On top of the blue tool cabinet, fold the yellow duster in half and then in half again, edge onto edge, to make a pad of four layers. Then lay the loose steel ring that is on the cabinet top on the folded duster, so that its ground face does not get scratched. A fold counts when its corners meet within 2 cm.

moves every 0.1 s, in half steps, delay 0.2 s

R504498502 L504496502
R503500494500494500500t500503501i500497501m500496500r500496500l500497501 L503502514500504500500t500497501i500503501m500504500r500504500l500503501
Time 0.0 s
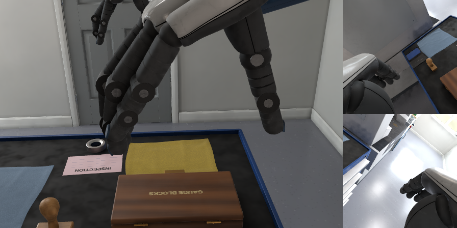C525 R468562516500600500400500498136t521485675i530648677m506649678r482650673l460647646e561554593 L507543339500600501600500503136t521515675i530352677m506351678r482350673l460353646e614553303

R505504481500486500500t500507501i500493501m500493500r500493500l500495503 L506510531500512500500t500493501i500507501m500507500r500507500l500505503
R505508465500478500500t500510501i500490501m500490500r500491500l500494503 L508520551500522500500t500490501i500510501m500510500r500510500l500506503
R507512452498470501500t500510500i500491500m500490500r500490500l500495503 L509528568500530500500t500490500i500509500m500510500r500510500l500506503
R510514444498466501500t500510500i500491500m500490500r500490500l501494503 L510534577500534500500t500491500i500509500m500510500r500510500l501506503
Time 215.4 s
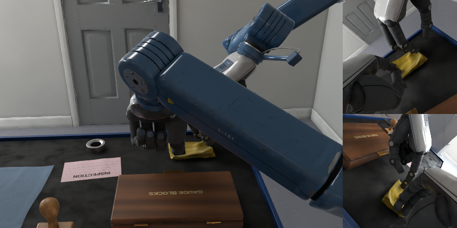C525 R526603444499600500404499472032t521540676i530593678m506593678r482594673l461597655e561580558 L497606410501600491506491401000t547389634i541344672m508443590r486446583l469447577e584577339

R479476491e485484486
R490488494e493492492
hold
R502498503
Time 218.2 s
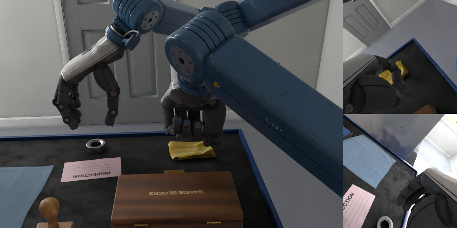C525 R452593444501600501400501498060t521526676i530607678m506607678r482608673l461611655e544557536 L515599407500599489506489401000t547389634i541344672m508443590r486446583l469447577e595578329

L500518504
L503516505
L503514505
L502508503
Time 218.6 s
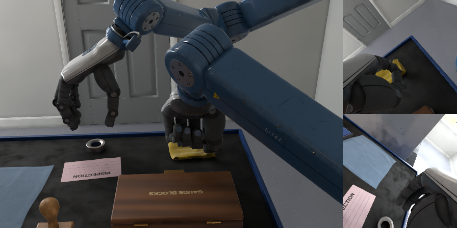C525 R452594444500600501400500498060t521526676i530607678m506607678r482608673l461611655e544558536 L515604408501599489506489401000t547389634i541344672m508443590r486446583l469447577e597580330

R503498501
hold
Li500499501
L503496501
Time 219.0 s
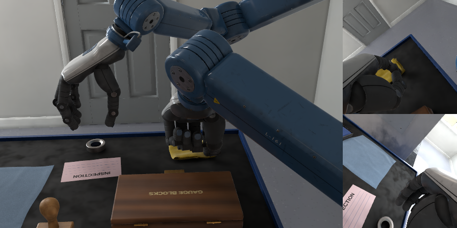C525 R452594444500600501400500498060t521526676i530607678m506607678r482608673l461611655e544558536 L514605408501599490506490401000t547389634i541344672m508443590r486446583l469447577e597580330

L503480501
R502496503 L503462498
L506454490500496500500i500501500
L508456482500490500500
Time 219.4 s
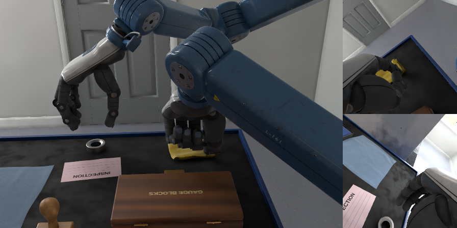C525 R452594444500600501400500498060t521526676i530607678m506607678r482608673l461611655e544558536 L515601407501599490505490401000t547389634i541343673m508443590r486446583l469447577e596579330

L510458465503482501500
L514460451505476502500
L519462441505470502500
L522464442504468500500
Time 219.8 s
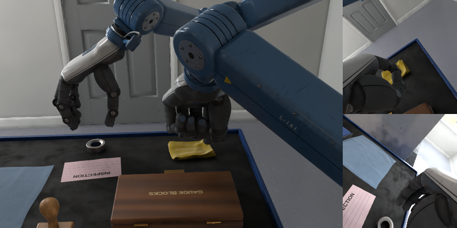C525 R452594444500600501400500498060t521526676i530607678m506607678r482608673l461611655e544558536 L516592400501600492518492402000t547389634i541344673m508443590r486446583l469447577e601575323

L523470448504468500500
L521478456504468502500
L521484460504468502500e553494472
L524486461503468501500
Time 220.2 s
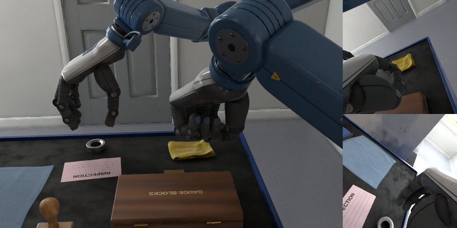C525 R452593444500600501400500498060t521526676i530607678m506607678r482608673l461611655e544558536 L521586388501600496541496409000t547389634i541344673m508443590r486446583l469447577e614571313

L527488462503468501500
L527488462501468502500
L524488466501472502500
L521490472501476502500
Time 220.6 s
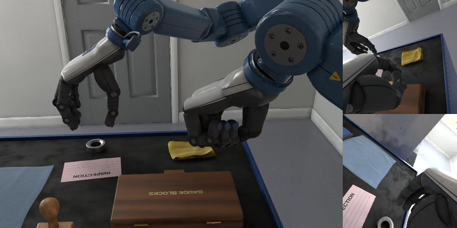C525 R452593444500600501400500498060t521526676i530607678m506607678r482608673l461611655e544558536 L526584380501600499562499422000t547389634i541344673m508443590r486446583l469447577e627568306

L515494482500484500500
L510496490500490500500
hold
hold
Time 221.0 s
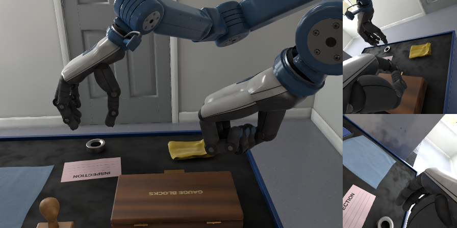C525 R452593444500600501400500498060t521526676i530607678m506607678r482608673l461611655e544558536 L529582375500600500572500431000t547389634i541344673m508443590r486446583l469447577e635566303

hold
hold
Rt500495501i499506501m500494497r500498499
Rt500483502i497519502m501475482r500480491l501492499
Rt500473501i494527501m502458455r502454465l506465487
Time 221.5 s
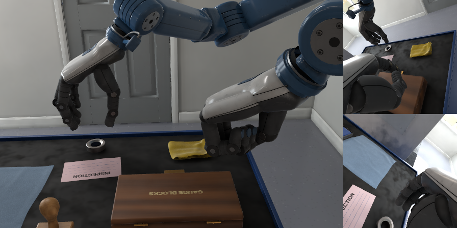C525 R452594444500600501400500498060t521526677i530608678m506607678r482608673l461611655e544558536 L529582375500600500572500431000t547389634i541344673m508443590r486446583l469447577e635566303

Rt501471499i494531497m502466443r503454438l510446457
Rt500476497i495520496m502484457r502477443l507460437
Ri498510497m501497477r501495467l502487454
Rm501500490r501500490l500500480
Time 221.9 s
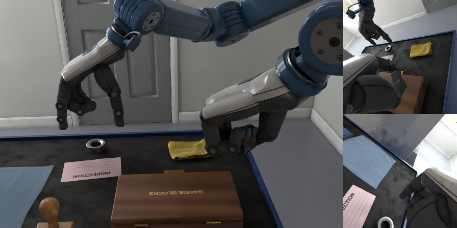C525 R452593444500600501400500498088t521493677i523644678m508562621r485556618l469559622e544558536 L529582375500600500572500431000t547389634i541344673m508443590r486446583l469447577e635566303

Rr501500497l501500497
Rr500500497l501500497
Rr500500497
Rr500500497l500500497
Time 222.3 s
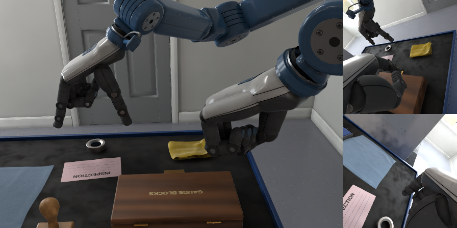C525 R452593444500600501400500498098t521485675i522646677m509562606r486556599l470554589e544558536 L529582375500600500572500431000t547389634i541344673m508443590r486446583l469447577e635566303

Rl500500498
Rr500501498l500500498
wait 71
R503502501t501508501i500496501
R504506502t501511501i500492501e499498498
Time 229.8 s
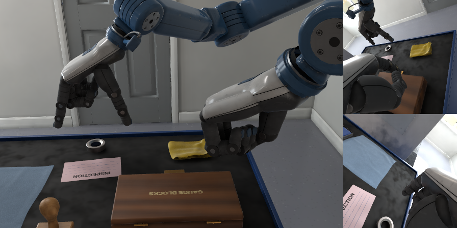C525 R452593444500600501400500498098t521485675i522646677m509562606r486557594l470555585e544558536 L529582375500600500572500431000t547389634i541344673m508443590r486446583l469447577e635566303

R502508503t500512501i500491500
R500506504498500501500t500510500i500494498
R503508501t500506500i500495498
R503508501t500505500i500499499
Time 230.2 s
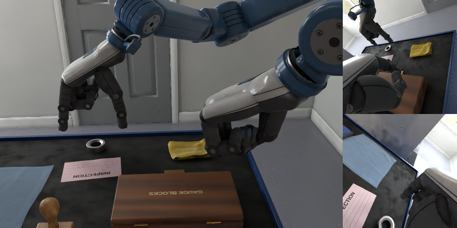C525 R452595444500600500400500498077t522499677i522633679m509562606r486557594l470555585e544558537 L529582375500600500572500431000t547389634i541344673m508443590r486446583l469447577e635566303

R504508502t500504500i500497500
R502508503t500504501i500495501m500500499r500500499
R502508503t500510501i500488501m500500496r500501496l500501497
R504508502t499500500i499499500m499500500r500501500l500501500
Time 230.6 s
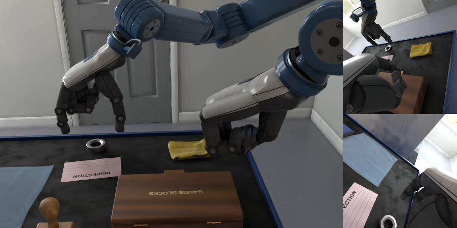C525 R452598444500600500400500498069t522505677i522628678m509562606r486557594l470555585e545559537 L529582375500600500572500431000t547389634i541344673m508443590r486446583l469447577e635566303

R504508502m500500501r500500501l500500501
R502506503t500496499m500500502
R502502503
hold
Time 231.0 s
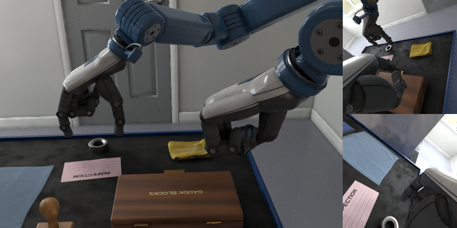C525 R452600444500600500400500498067t521506677i521627678m509562605r486557594l470555585e545560537 L529582375500600500572500431000t547389634i541344673m508443590r486446583l469447577e635566303

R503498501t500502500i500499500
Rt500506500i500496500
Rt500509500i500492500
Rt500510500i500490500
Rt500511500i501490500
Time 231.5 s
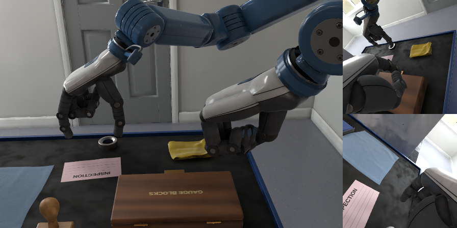C525 R452600444500600500400500498059t521511676i521622678m509562605r486557594l470555585e545561537 L529582375500600500572500431000t547389634i541344673m508443590r486446583l469447577e635566303

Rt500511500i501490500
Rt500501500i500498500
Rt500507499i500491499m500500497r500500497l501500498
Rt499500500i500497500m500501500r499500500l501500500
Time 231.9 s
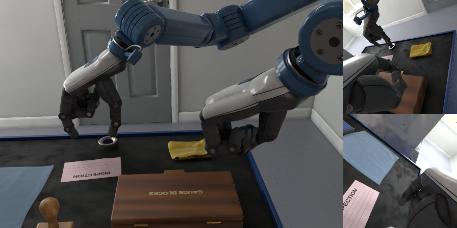C525 R452600444500600500400500498042t522523677i522611678m509562605r486557594l470555585e545561537 L529582375500600500572500431000t547389634i541344673m508443590r486446583l469447577e635566303

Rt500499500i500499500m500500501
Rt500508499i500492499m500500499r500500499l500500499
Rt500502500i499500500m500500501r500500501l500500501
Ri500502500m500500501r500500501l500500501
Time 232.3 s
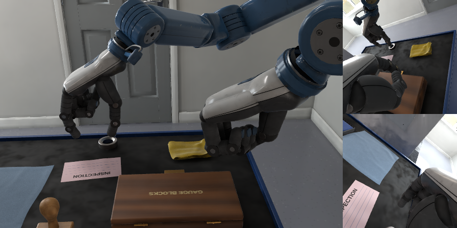C525 R452600444500600500400500498037t521525676i522606678m509562605r486557593l470555584e545561537 L529582375500600500572500431000t547389634i541344673m508443590r486446583l469447577e635566303

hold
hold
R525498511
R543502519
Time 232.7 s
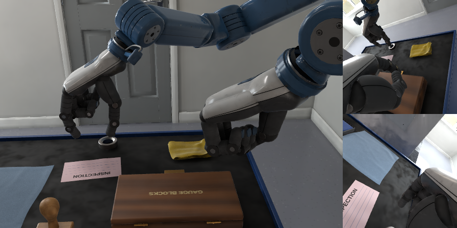C525 R452600444500600500400500498037t521526676i522607678m509562605r486557594l470555585e545561537 L529582375500600500572500431000t547389634i541344673m508443590r486446583l469447577e635566303

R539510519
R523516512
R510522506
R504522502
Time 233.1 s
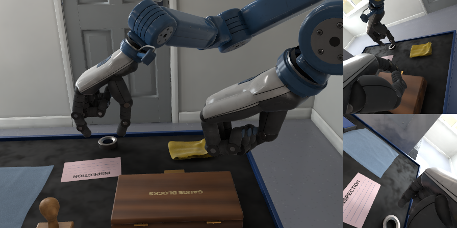C525 R459602447499600500400499498037t521526676i522607678m509562605r486557594l470555585e548565542 L529582375500600500572500431000t547389634i541344673m508443590r486446583l469447577e635566303

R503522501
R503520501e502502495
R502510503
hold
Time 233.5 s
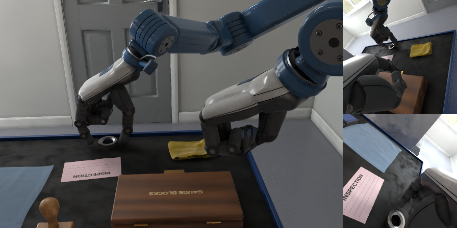C525 R459608446500600500400500497037t521526676i522607678m509562605r486557594l470555585e549567542 L529582375500600500572500431000t547389634i541344673m508443590r486446583l469447577e635566303

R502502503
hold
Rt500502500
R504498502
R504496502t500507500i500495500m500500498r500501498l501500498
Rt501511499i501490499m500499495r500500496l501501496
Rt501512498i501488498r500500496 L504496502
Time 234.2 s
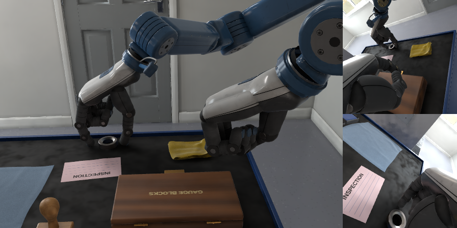C525 R459608447500600500400500498036t522527676i522607678m509562605r486557594l470555585e549566542 L529582375500600500572500431000t547389634i541344673m508443590r486446583l469447577e635566303

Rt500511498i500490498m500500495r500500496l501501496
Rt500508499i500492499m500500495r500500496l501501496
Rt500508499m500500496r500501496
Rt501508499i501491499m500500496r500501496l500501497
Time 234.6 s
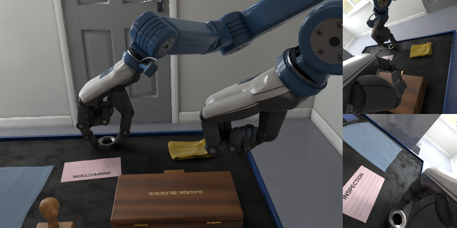C525 R459608447500600500400500498022t522537675i522598677m509561599r486557588l470557580e549566542 L529582375500600500572500431000t547389634i541344673m508443590r486446583l469447577e635566303

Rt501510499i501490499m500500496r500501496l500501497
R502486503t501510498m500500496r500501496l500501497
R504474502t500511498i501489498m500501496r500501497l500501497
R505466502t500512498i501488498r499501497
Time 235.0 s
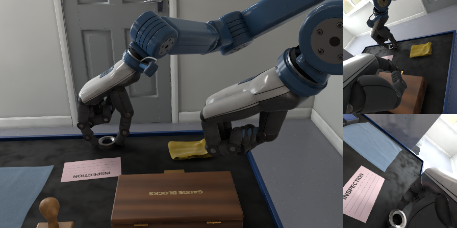C525 R459607447500600500400500498021t522537676i522598678m509561593r486558583l470558575e549566542 L529582375500600500572500431000t547389634i541344673m508443590r486446583l469447577e635566303

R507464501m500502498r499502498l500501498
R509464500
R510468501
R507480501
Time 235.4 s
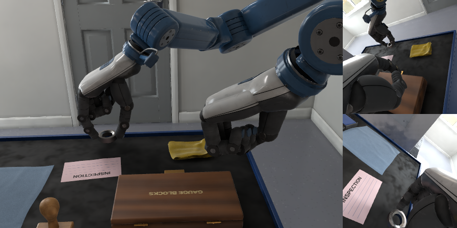C525 R460601447500600500400500498022t521537677i521597678m509563589r486560580l469560572e548564543 L529582375500600500572500431000t547389634i541344673m508443590r486446583l469447577e635566303

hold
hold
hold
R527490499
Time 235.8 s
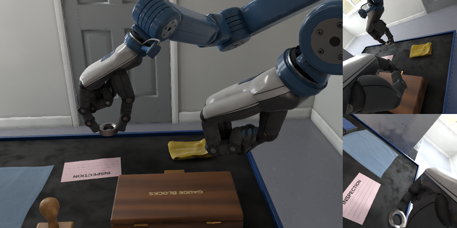C525 R461598446500600500400500498022t521537677i521597678m509564589r486560580l469560572e547563542 L529582375500600500572500431000t547389634i541344673m508443590r486446583l469447577e635566303

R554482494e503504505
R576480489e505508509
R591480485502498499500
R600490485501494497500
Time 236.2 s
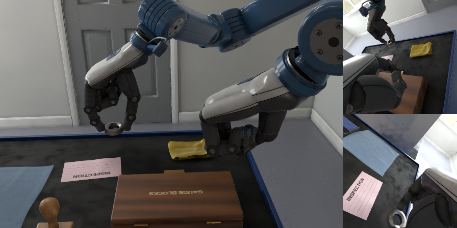C525 R468596445499600500400499498022t521537677i521598678m509564589r486560580l469560572e548565545 L529582375500600500572500431000t547389634i541344673m508443590r486446583l469447577e635566303

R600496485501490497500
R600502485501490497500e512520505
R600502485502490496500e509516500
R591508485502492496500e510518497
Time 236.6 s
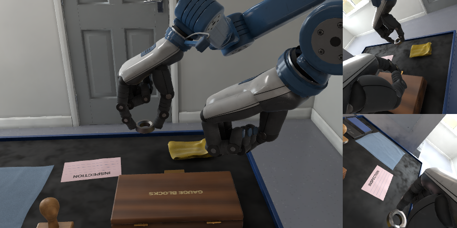C525 R488594441498600499400498493022t521537677i521598678m509564589r486560580l469560572e552570547 L529582375500600500572500431000t547389634i541344673m508443590r486446583l469447577e635566303

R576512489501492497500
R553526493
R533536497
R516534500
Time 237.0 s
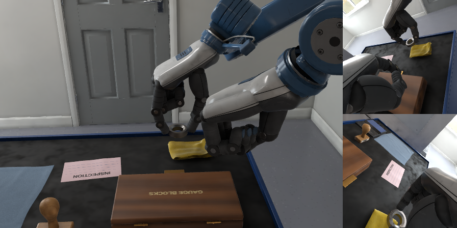C525 R506597438498600500401498488022t521537677i521597678m509564589r486560580l469560572e555575548 L529582375500600500572500431000t547389634i541344673m508443590r486446583l469447577e635566303

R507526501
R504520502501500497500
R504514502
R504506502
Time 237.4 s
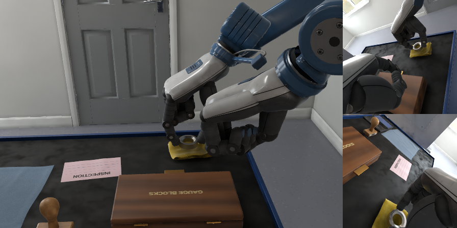C525 R509604438500600500401500487022t521537677i521597678m509564589r486560580l469560572e557578548 L529582375500600500572500431000t547389634i541344673m508443590r486446583l469447577e635566303

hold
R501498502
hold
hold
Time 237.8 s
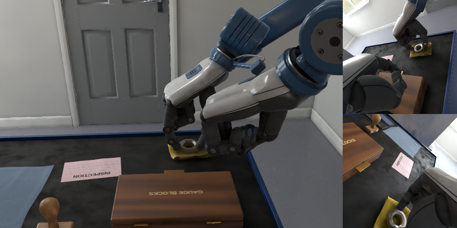C525 R509606438501600500401501487022t521537677i521597678m509564589r486560580l469560572e557579548 L529582375500600500572500431000t547389634i541344673m508443590r486446583l469447577e635566303

Rt501514497i502487497r500501499
Rt501513497
R504498502t500508498i501491498m500499503r500499502l501499502
Rt500500499i500499499m500499508r500497509l501497507
Rt500494500i500505500m500497512r500498508l502495509
R501498502t500494500i500505500m500499508r500499505l501498508
Rt500494500i500504500r500500503l500499505
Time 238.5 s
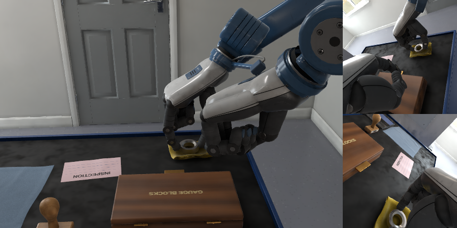C525 R509606438500600500401501487023t521536676i521598678m509562595r486558585l469557577e557579548 L529582375500600500572500431000t547389634i541344673m508443590r486446583l469447577e635566303

R501496502t500498500m500500503r500500503
R504484502m500500503r500500503l500500502
R504472502t500498500i500502500m500500503r500500503
R504464502t500496500i500504500m500501502r500500503
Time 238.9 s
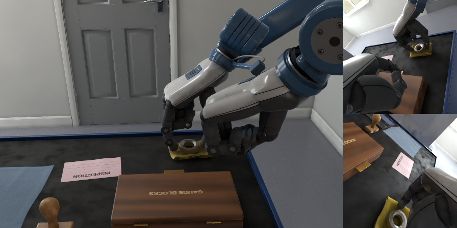C525 R509606438501600500401501487031t521530676i522603678m509561603r486558590l469555584e557578548 L529582375500600500572500431000t547389634i541344673m508443590r486446583l469447577e635566303

R502460503r500499502e485478495
R501446506e481472495
R504434516e481470499
R510432542
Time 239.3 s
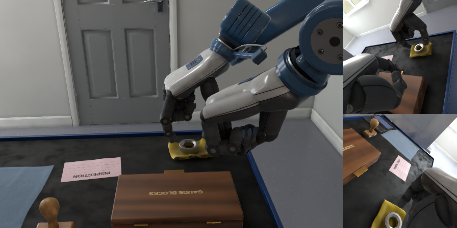C525 R509598438500600500401500487037t521526676i522607678m509562605r486557594l469555585e554574547 L529582375500600500572500431000t547389634i541344673m508443590r486446583l469447577e635566303

R515438572
R519446590500500500500
R520452597
R519456590e504470576
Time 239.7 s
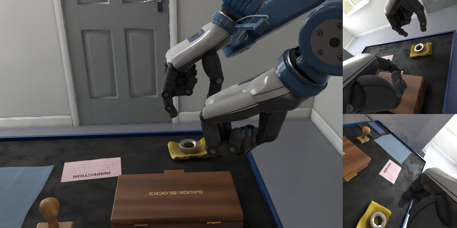C525 R511585448500600500401500487037t521526676i522607678m509562605r486557594l469555585e554570557 L529582375500600500572500431000t547389634i541344673m508443590r486446583l469447577e635566303

R516464576e496446578
R512472553e493446561
R507482533e496462537
R504492516e497482515
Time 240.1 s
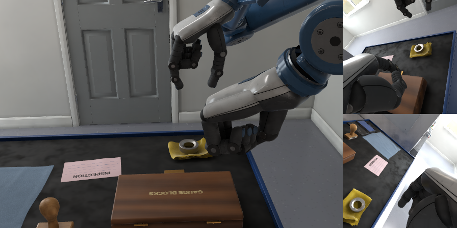C525 R514576466499600499401499487037t521526676i522607678m509562605r486557594l469555585e555562573 L529582375500600500572500431000t547389634i541344673m508443590r486446583l469447577e636566303

hold
hold
hold
hold
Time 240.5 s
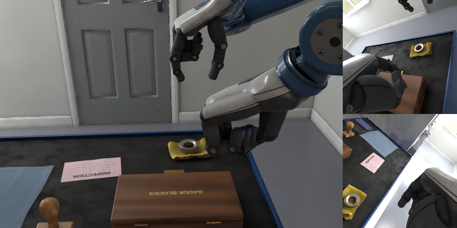C525 R515575468500600500401500487037t521526676i522607678m509562605r486557594l469555585e554560575 L529582375500600500572500431000t547389634i541344673m508443590r486446583l469447577e635566303

hold
hold
hold
hold
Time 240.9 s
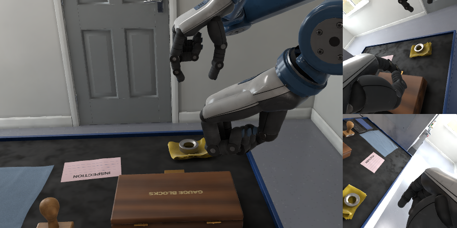C525 R515575468500600500401500487037t521526676i522607678m509562605r486557594l469555585e554559575 L529582375500600500572500431000t547389634i541344673m508443590r486446583l469447577e635566303

hold
hold
hold
hold
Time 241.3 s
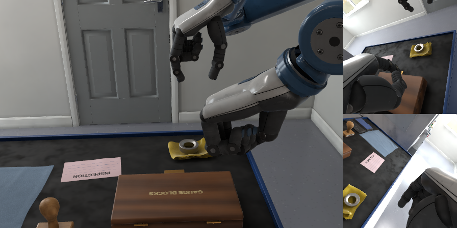C525 R515575468500600500401500487037t521526676i522607678m509562605r486557594l469555585e554559575 L529582375500600500572500431000t547389634i541344673m508443590r486446583l469447577e635566303

done
